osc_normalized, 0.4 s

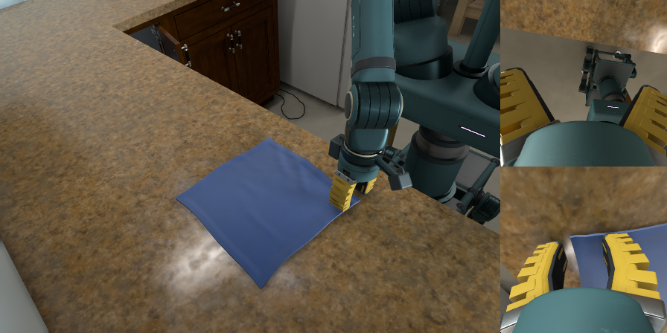R 569 17 22, 7 0 -100, 100 -5 7, 41. L 475 278 228, 0 0 -100, 0 -100 0, 87. Camera 974 227 550, -44 -55 -71, -72 69 -9

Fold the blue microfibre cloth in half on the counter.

[0.002, 0.000, -0.061, -0.002, 0.005, 0.013, 0.11, 0.000, 0.000, 0.000, 0.000, 0.000, 0.000, -1.00]
